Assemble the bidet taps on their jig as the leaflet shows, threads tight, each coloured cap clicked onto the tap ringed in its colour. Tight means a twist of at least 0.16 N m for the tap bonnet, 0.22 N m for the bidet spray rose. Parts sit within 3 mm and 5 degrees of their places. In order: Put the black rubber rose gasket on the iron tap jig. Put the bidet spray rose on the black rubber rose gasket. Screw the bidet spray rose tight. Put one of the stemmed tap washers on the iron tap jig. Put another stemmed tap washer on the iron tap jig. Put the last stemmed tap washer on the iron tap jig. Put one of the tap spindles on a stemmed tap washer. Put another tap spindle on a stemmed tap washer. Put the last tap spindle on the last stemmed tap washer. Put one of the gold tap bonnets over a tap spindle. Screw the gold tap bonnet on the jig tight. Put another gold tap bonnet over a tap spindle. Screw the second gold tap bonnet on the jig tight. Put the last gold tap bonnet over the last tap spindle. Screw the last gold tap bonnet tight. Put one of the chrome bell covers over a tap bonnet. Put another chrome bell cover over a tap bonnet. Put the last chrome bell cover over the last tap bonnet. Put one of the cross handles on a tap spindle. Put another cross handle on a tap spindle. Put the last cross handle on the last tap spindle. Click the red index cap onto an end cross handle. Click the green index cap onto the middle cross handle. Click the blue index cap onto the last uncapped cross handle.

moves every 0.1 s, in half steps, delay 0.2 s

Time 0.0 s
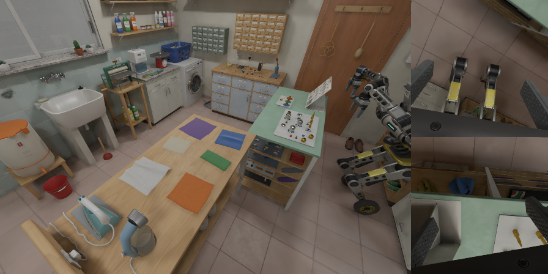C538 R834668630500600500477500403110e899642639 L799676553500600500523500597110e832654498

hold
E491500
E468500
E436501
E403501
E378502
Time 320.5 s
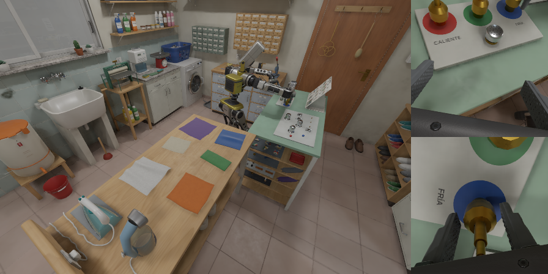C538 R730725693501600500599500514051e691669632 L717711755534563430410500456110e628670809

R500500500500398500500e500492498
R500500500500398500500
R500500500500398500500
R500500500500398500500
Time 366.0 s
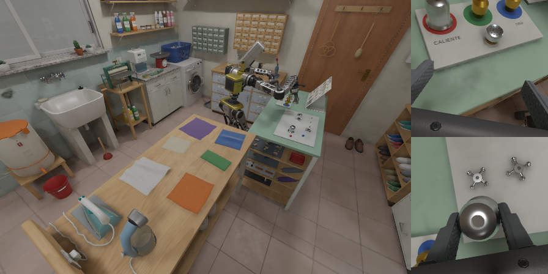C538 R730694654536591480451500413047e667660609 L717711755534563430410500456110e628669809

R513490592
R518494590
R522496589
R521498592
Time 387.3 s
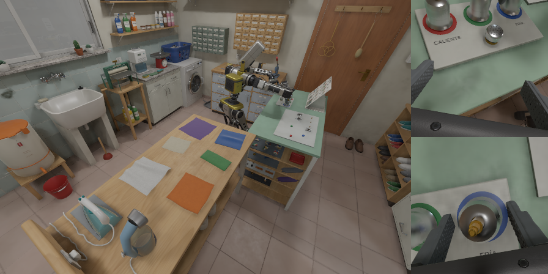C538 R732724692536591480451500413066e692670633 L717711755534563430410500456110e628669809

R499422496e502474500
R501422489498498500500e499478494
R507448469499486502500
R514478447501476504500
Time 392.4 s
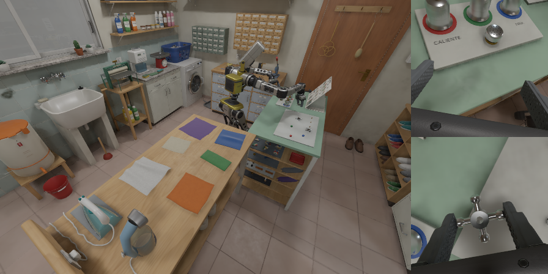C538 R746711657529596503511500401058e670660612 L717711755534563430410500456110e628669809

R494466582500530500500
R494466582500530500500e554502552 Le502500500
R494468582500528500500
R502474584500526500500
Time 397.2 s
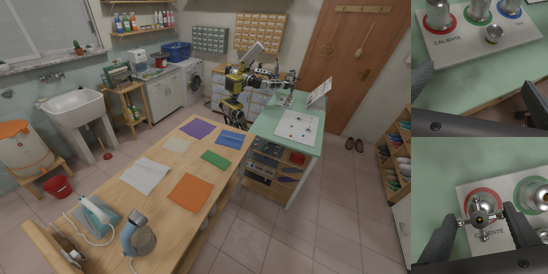C538 R756710733525596484448500415058e704666680 L717711755534563430410500456110e628669809

R500506500
R500504500
R500504500
R500506500
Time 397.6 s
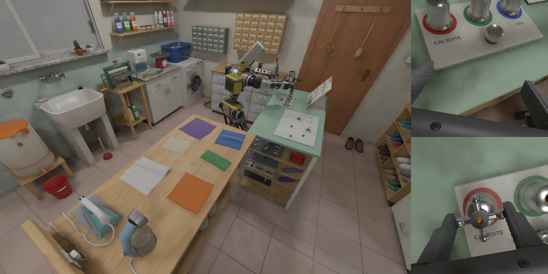C538 R756712733525596484448499415058e704667680 L717711755534563430410500456110e628669809

R500508500
R500510500500500500500
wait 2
R500508500
R500506500
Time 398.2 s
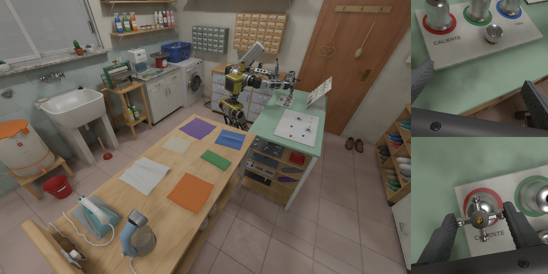C538 R756712733526595484448500415058e704667680 L716711755534563430410500456110e628669809

R502504500
R502500500
R500498500
R500496500
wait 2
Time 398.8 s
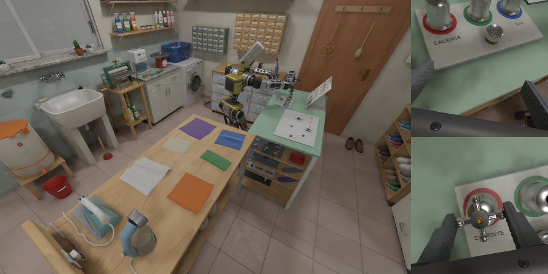C538 R756712733525595484448500415058e704667680 L717711755534563430410500456110e628669809

R500498500
hold
R500500500500500500490
R500502500
R500506500
R498508500
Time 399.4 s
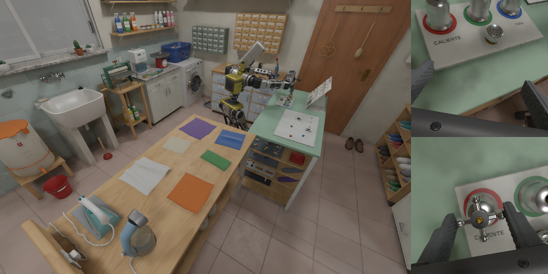C538 R756711733525595484448500415058e704667680 L717711755534563430410500456110e628669809

R498508500
R500512498
R500516498
hold
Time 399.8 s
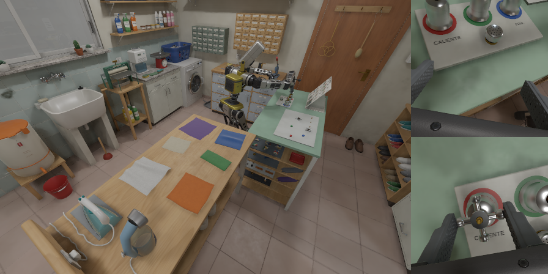C538 R756712733526595484448500415058e704667680 L716711755534563430410500456110e628669809

hold
R500510500
R500504500
hold
R500504498500500502514
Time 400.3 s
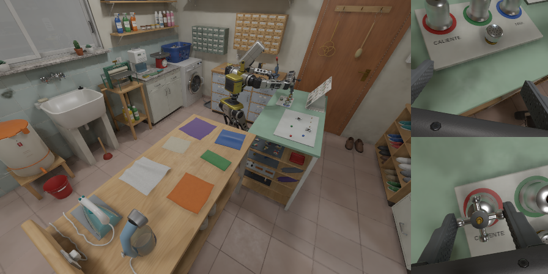C538 R756712733526595484448500415058e704667680 L717711755534563430410500456110e628669809

R500504498500500500512
R500502500500500500500
hold
hold
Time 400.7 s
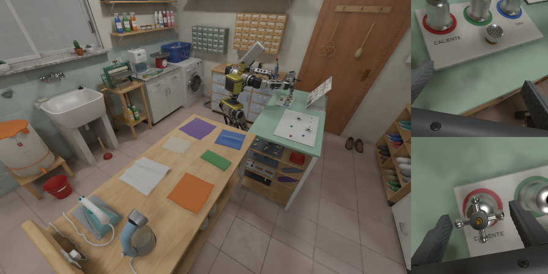C538 R756712732525595484448500415072e704667680 L717711755534563430410500456110e628669809

hold
hold
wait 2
R500488500
R500472500500500500503
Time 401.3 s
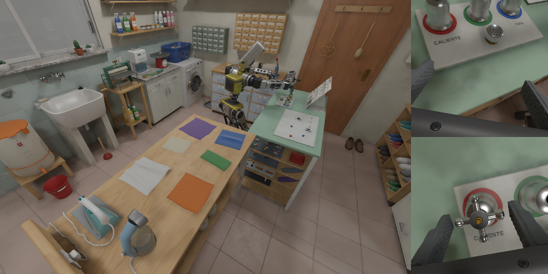C538 R756712733525596484448500415070e704667680 L717711755534563430410500456110e628669809

R497452497
R494442485
R488456453
R481478424e500490418
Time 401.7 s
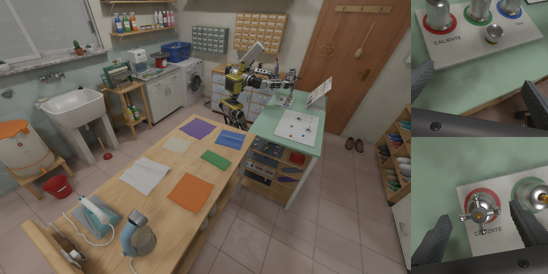C538 R755703731525595485448500415073e705663679 L717711755534563430410500456110e628669809

R480492410
R478498411
R475502407
R474502405500500500504
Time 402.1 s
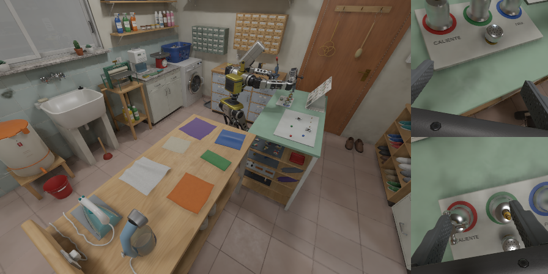C538 R751700713526595485448500415073e703663660 L717711755534563430410500456110e628669809

R474500405
R477498407499500502500
R480498410499500502497
R480500412
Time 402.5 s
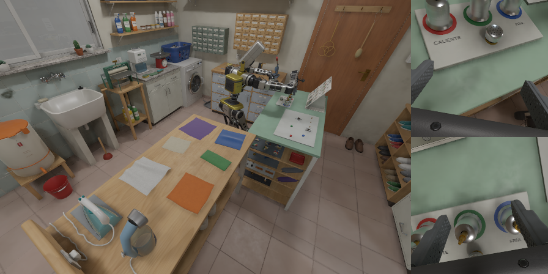C538 R745700693526595485448500415077e696663640 L717711755534563430410500456110e628669809

R480506410500498500500
R483512407500496500500
R487518408500492502500
R488520410500490502500
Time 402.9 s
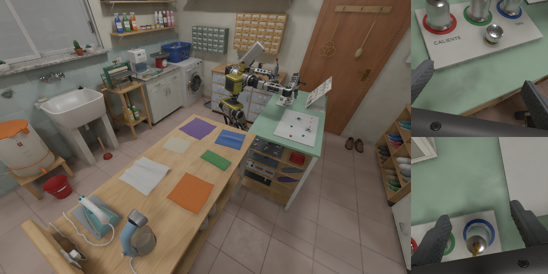C538 R741701673526595485450500414074e685662624 L717711755534563430410500456110e628669809

R490520412500490500500
R490522412498490500500
R490520412498490500500
R490518410500492500500
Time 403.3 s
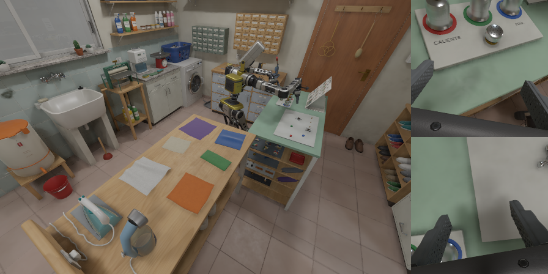C538 R739706653527596487457500410074e671660612 L717711755534563430410500456110e628669809

R489518408500492500500e438492468
R487522408500490500500
R491530414500490500500
R493540423500492500500
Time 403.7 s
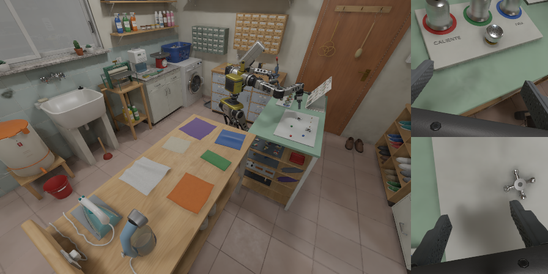C538 R737709636527596489462500407074e661658606 L717711755534563430410500456110e628669809

R498550443500494500500
R501554463
R501542479
R499526488
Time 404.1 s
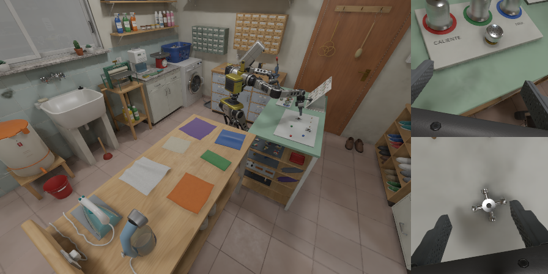C538 R736720620528596490468500405074e653656603 L717711755534563430410500456110e628669809

R499512494
hold
hold
R500508500500498500503
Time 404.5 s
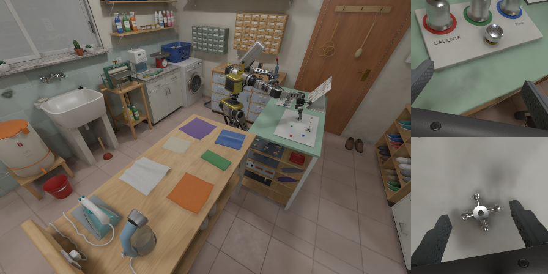C538 R735724618528596490468500405074e653656603 L717711755534563430410500456110e628669809

R502520500500496500496
R502528500
R500530500500498500500
R500526500500498500500e500508500
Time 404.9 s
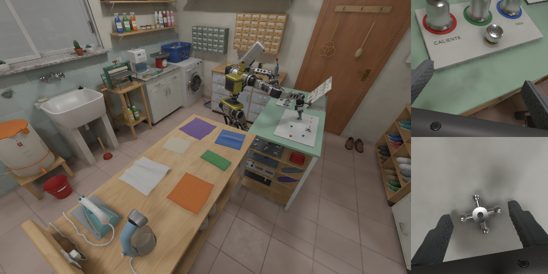C538 R736727618528596491469500405070e653656604 L717711755534563430410500456110e628669809

R500520500500498500500
R500512500
R500504500500498500503
hold
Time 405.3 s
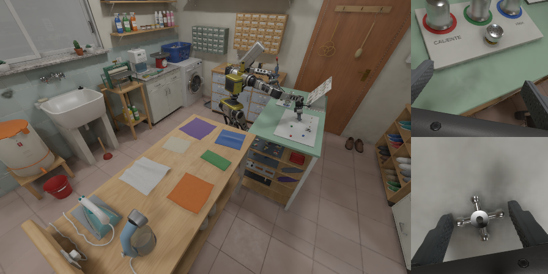C538 R736732618528596491471500404070e654658604 L717711755534563430410500456110e628670809

R500500500500500500494
hold
R500500500500500500494
hold
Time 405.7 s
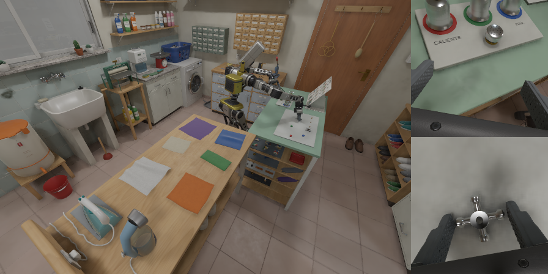C538 R736732618528596491471500404066e654657604 L717711755534563430410500456110e628670809

R500500500500500500494
hold
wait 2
R500488500500500500494
R499472502
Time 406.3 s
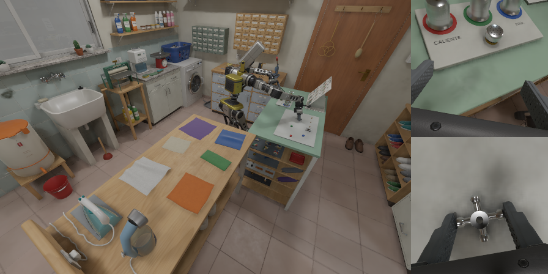C538 R736732618528596491471500404059e654657604 L717711755534563430410500456110e628670809

R498450507
R498434515
R499436537500502500500
R501448562500506500500
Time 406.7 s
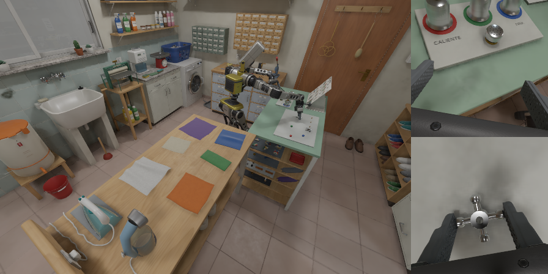C538 R735724619528596491471500404058e652656603 L717711755534563430410500456110e628670809

R503458578500506500500
R503466586500506500500
R503470588500508500500
R503470588500508500500
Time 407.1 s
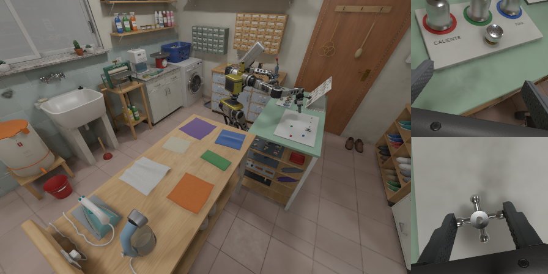C538 R736713633528595490468500405058e658657605 L717711755534563430410500456110e628670809

R503468588500508500500
R503468588500508500500
R503470588500508500500
R504472590500506500500
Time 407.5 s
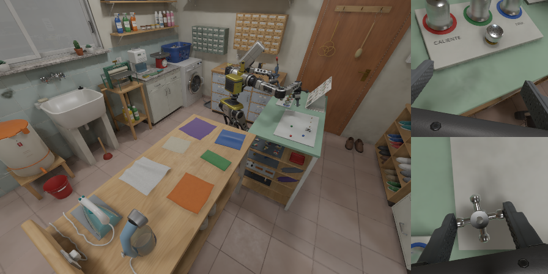C538 R736707650528595489462500407058e667659609 L717711755534563430410500456110e628670809

R504472592500506500500e565508554
R505476594500508500500e564502560 Le500496500
R509484593500508500500
R515488593500506500500
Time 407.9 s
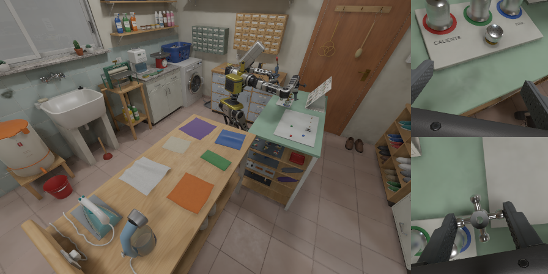C538 R737701670527595487457500410058e681662620 L717711755534563430410500456110e628669809

R517494593502506500500
R517498593502506500500
R516502591500506500500
R515504587500506500500
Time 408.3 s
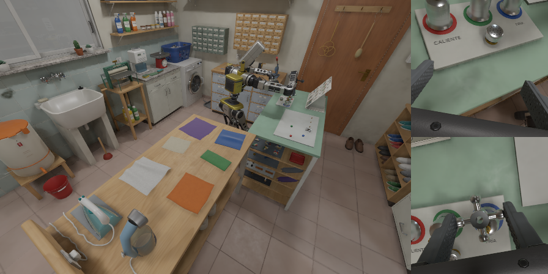C538 R740698693526596486452500412058e697663640 L717711755534563430410500456110e628669809

R514506571
R510510549500502498500
R507518527
R503524512
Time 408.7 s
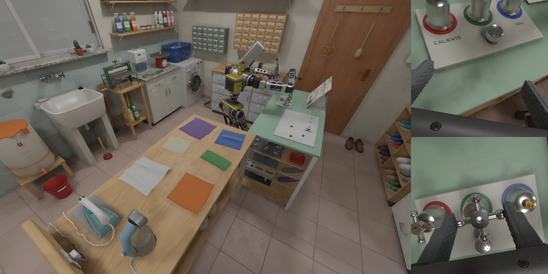C538 R743699710525596484449500414058e702664655 L717711755534563430410500456110e628669809

R500524502502500500500
R498522500
R500512500
hold
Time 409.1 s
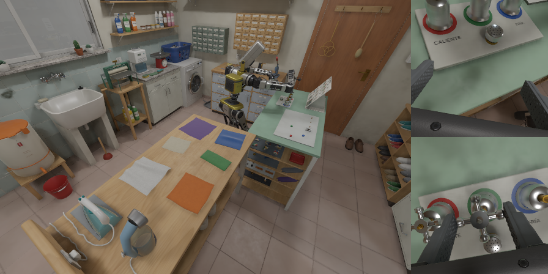C538 R744704713526595485448500414058e702666656 L717711755534563430410500456110e628669809

R500500498
hold
hold
hold
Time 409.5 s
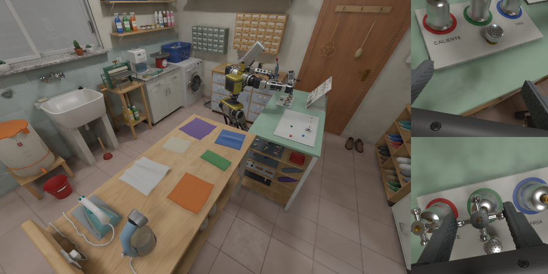C538 R744705713526595485448500414058e702666655 L717711755534563430410500456110e628669809

R498502499
R495506497
R496508499
R498508500
R500508500
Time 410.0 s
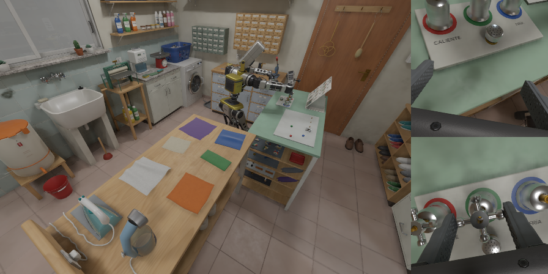C538 R743706712526595485448500414058e702666655 L717711755534563430410500456110e628669809

R500506500
R500504500
hold
hold
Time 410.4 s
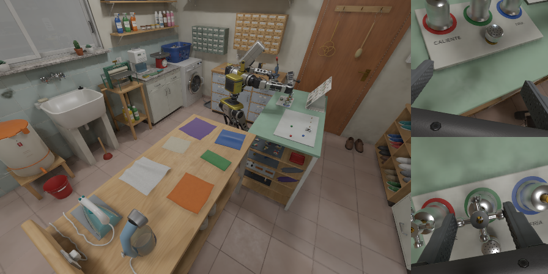C538 R743708712526595485448500414058e702667655 L717711755534563430410500456110e628669809

hold
R500500500
R500502502
R500504502
hold
R500502500
R500504498
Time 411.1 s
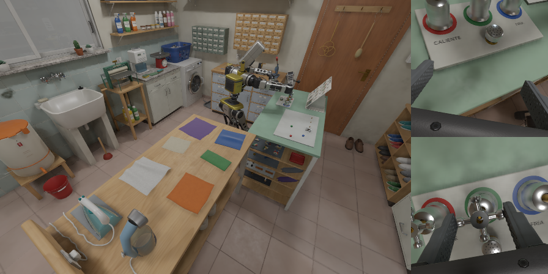C538 R743708713526595485448500414058e702667655 L717711755534563430410500456110e628669809

R500506498
R500508500
hold
hold
hold
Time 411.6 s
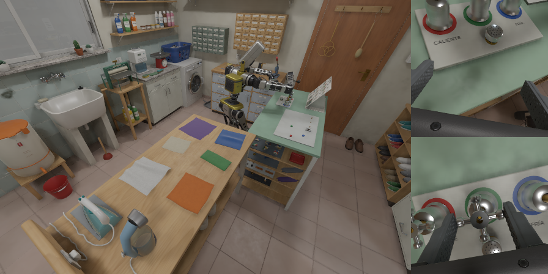C538 R743708713526595485448501414058e702667655 L716711755534563430410500456110e628669809

R500504498
R500502498
hold
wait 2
R502504500
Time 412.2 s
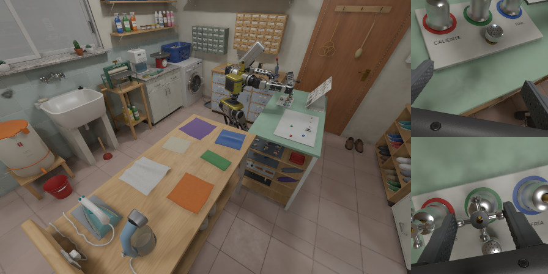C538 R743708712526595485448500414058e702667655 L717711755534563430410500456110e628669809

R502506500
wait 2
R500504500
R500500500
R500498498
R501498498
R502496500
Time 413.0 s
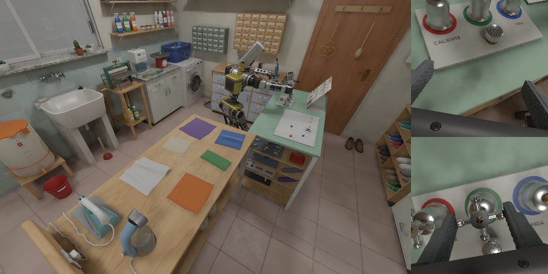C538 R743708712526595485448500414058e702667655 L717711755534563430410500456110e628669809

hold
hold
R500500500
hold
